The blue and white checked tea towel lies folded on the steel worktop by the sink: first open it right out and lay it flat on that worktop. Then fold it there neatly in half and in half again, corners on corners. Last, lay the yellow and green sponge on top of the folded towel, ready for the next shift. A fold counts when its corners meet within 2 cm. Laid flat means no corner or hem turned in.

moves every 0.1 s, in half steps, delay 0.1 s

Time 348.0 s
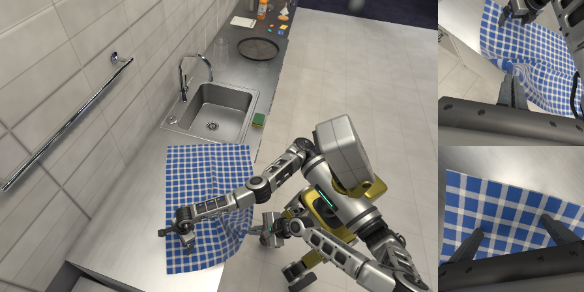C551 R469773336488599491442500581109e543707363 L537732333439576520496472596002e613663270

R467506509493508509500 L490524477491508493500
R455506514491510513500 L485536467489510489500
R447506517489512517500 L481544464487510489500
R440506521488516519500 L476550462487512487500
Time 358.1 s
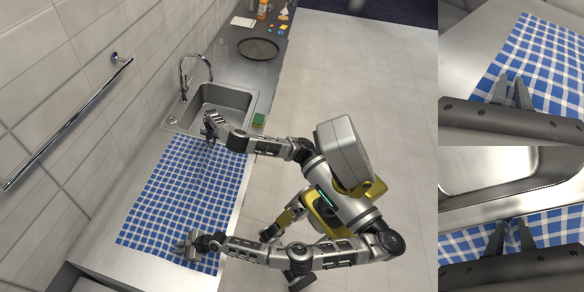C551 R498774472500600500595500469026e525693410 L463772328420560506508500600015e573719306

hold
R498506498500500500490
hold
R498506500500500498497
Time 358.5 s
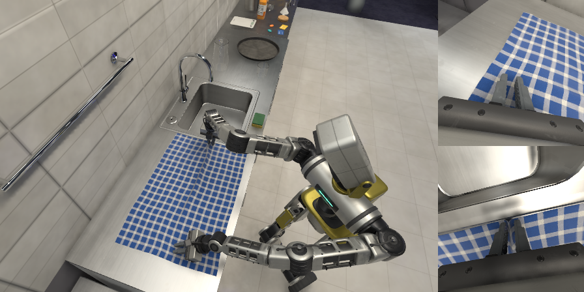C551 R498774472500600500595500468014e525693410 L463772328420560506508500600015e573719306

hold
hold
R498506498500500500494
R498506498500500500494
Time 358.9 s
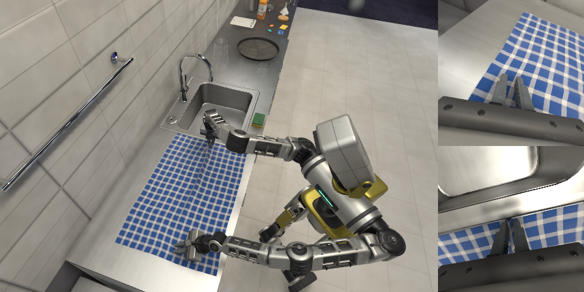C551 R498774472500600500595500468011e525693410 L463772328420560506508500600015e573719306

hold
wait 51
R500502500498496500500 L522512496500496482500
R500498500498490500500 L541512492499490468500
R500494500500488500500 L559512491498488458500
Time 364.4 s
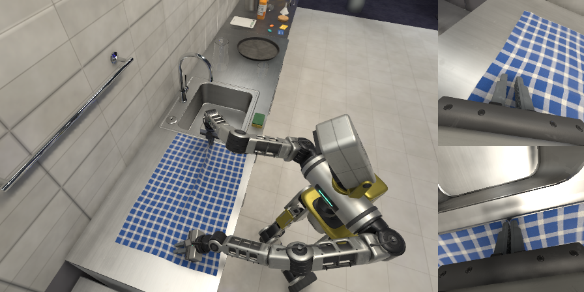C551 R498774472500600500595500469003e525693410 L463772328421561506507500600015e573718305

R498490500500488500500 L571512490500488454500
R498492500500486500500 L577512489501486450500
R498498502500484500500 L581512491501484448500
R498500502500484500500 L586510496503484449500
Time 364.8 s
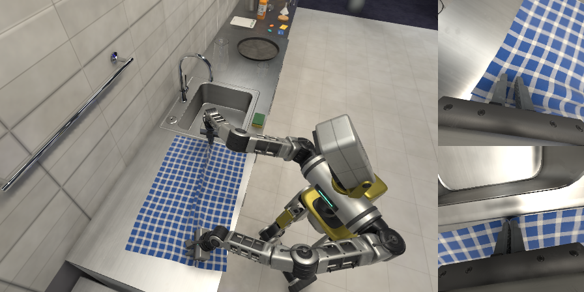C551 R498772472500600500597500477003e525692410 L476772326442581499498500600015e574711302

R498500502500484500500 L586510498504486451500
R500500500500486500500 L584510498505486461500
R500502502500486500500 L580508499503484472500
R500500502502486500500 L572506500503486484500
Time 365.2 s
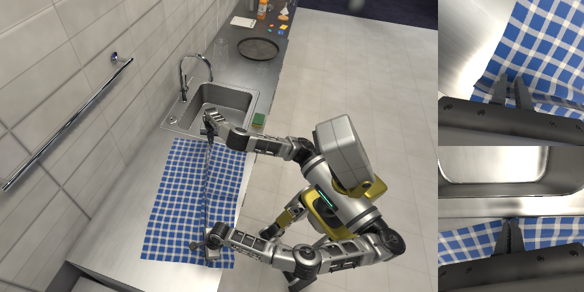C551 R498772472500600500600500490003e525691411 L495773325475597497485500599015e574708299

R498500502502488500500 L564506502501488492500
R500500500500492500500 L554506503500490496500
R500500500500494500500 L544506502500492498500
R500502500500496500500 L526506502
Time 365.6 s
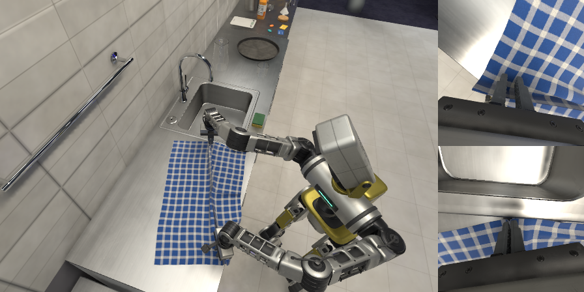C551 R498772472500600500600500499003e525691411 L508773325482598496476500597015e577703290

L512502499
L506486499
L504468500500502498516
L500456498498510496500
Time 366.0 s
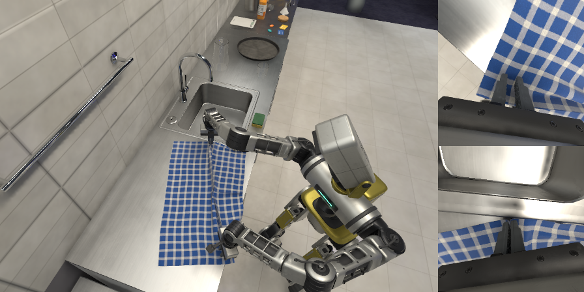C551 R498772472500600500600500501003e525691411 L511773325482598496474500597015e579701288

L498458496496522496521
L495470494495540494500
L495482490493556493506
L493490491493562491500
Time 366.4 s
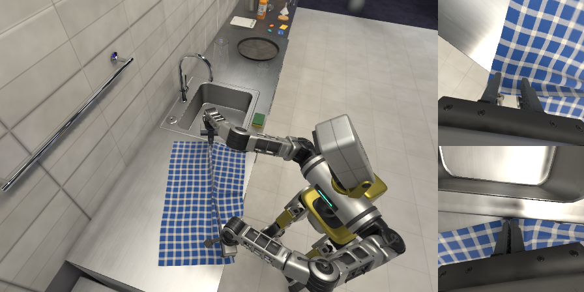C551 R498772472500600500600500501003e525691411 L511764325484599496487502599036e579697288

L491492491493562493505
L493494489493562493500
L493494489495564492500
L491496489497564492500
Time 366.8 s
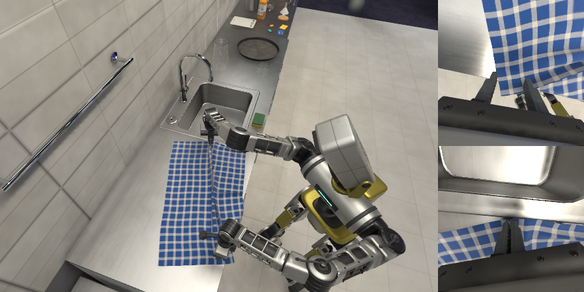C551 R498772472500600500600500501003e525691411 L510762322489599497538507592047e578699289

L491498487495562492500
L491498487495562494500
L491498489497564494500
L491498487499564494500
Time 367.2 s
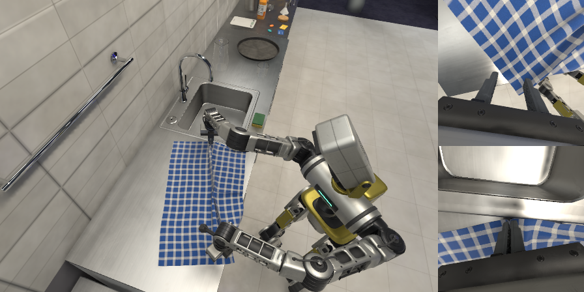C551 R498772472500600500600500501003e525691411 L508761320494600498573506568047e577702292

L491498487499564494500
L491498489499562494500
L491500489499558494500
L495500492500538496500
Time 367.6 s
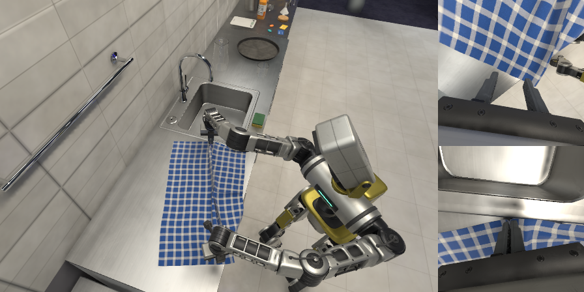C551 R498772472500600500600500501003e525691411 L506760317498600500598502521047e575704296

hold
hold
hold
L496524500
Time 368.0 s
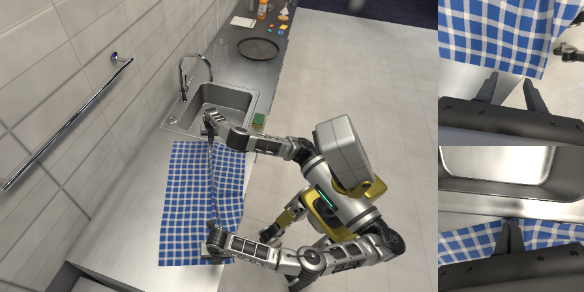C551 R498772472500600500600500501003e525691411 L505760316500600500600500504047e575705298

L496546502500502500500
L496552504
L496544502
L498538500
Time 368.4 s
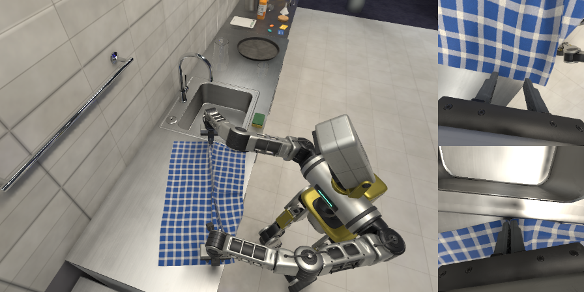C551 R498772472500600500600500501003e525691411 L504768316500600500600500503047e574709299

L500530500
L500516500500502500500
hold
L500506500500500500500
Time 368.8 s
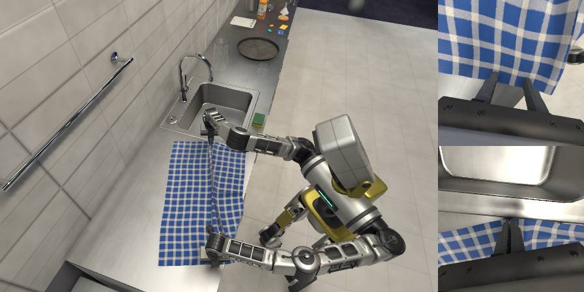C551 R498772472500600500600500501003e525691411 L504774316500600500600500503047e574712300

L500506500500500500490
L500506500500500500490
L500506500500500500490
L500506500500500500497
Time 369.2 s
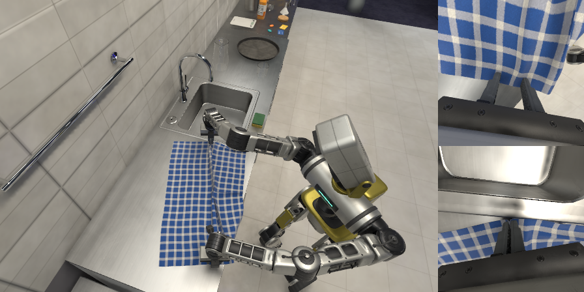C551 R498772472500600500600500501003e525691411 L504774316500600500600500503038e574712300

hold
hold
L500506500500500500490
hold
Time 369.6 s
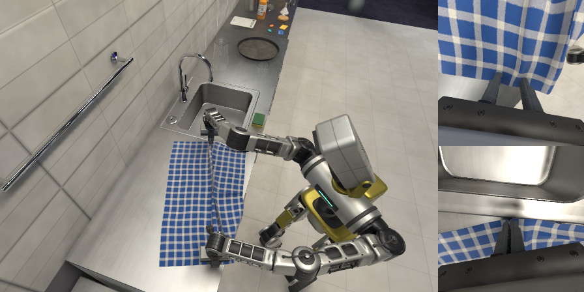C551 R498772472500600500600500501003e525691411 L504774316500600500600500503035e574712300

L500506500500500500497
hold
L500506500500500500490
hold
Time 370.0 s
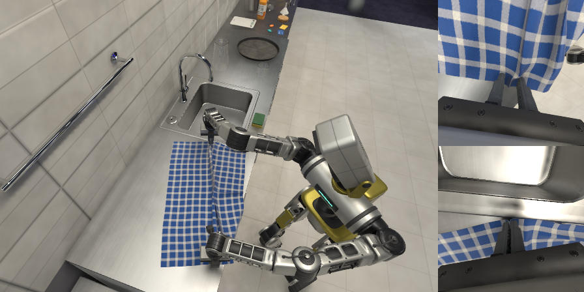C551 R498772472500600500600500501003e525691411 L504774316500600500600500503014e574712300

L500506500500500500497
hold
hold
L500506500500500498494
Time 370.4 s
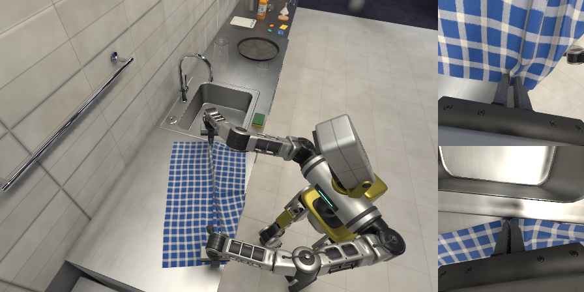C551 R498772472500600500600500501003e525691411 L504774316499600500600501503011e574712299

L500506500502500498494
hold
L502506500500500500500
hold
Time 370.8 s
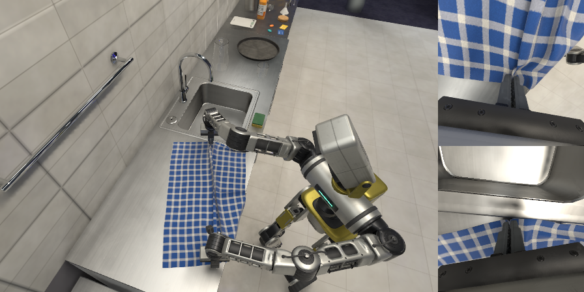C551 R498772472500600500600500501003e525691411 L504774316500600500600500503003e574712300

hold
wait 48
R498474498501500506500 L492478499501500510500
R494446499499502514500 L482448496500502524500
R494426497500502522500 L475422492501502534500
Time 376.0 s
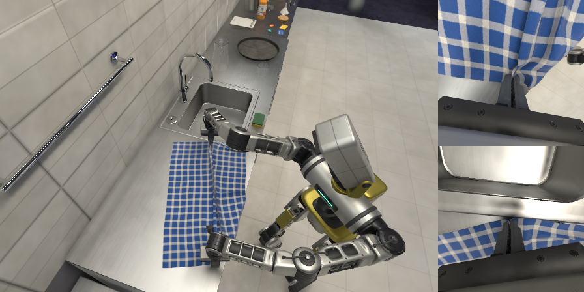C551 R498772472500600500600500501003e526689410 L504773316499600500600501503003e575711298

R494418497500502524500 L471412495501504536500
R491414495500502524500 L467408495499504538500
R488414495500504526500 L463408493500504542500e527450461
R486414495503504530500 L457410494500504544500e525456470
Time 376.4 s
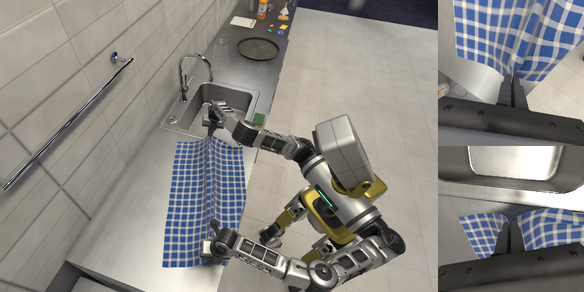C551 R496753472481598500598519499003e532677407 L497754315470595500595530500003e580700286

R483416493503504532500 L451412492500504546500e522466476
R479420492503506534500 L441416493500506548500
R475422492503508536500 L435418490498506550500
R471424493504508540500e541458484 L429422490499506550500
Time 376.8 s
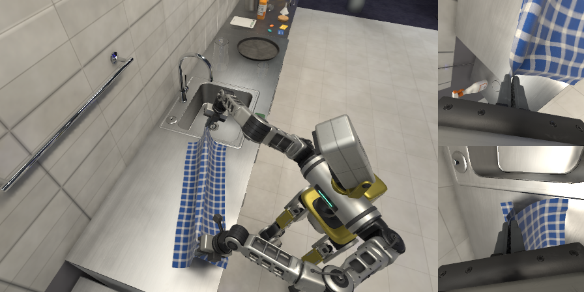C551 R493734470458591503591542496003e540666403 L486734314439579502579561497003e584692281

R469428493504508540500e541460486 L425426491497506553500
R469432491504506540500e537470485 L423432493497504553500
R469436491504506540500e533478485 L425438493496504549500
R473446492501506534500 L437448494498504542500
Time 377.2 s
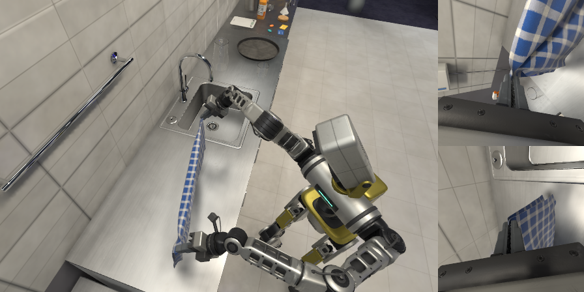C551 R486718468433574509573568493003e549657399 L470717312413550504550587492003e584692281

R479460494500504526500 L451460494497502532500
R490478497501502514500 L472478497498500518500
hold
hold
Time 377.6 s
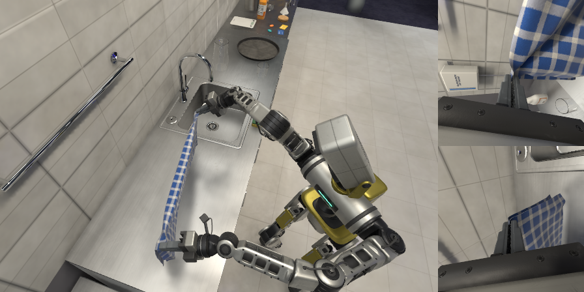C551 R482709467420559512559581492003e553655397 L459709311404528505528596490003e581695286

R500500500
hold
hold
hold
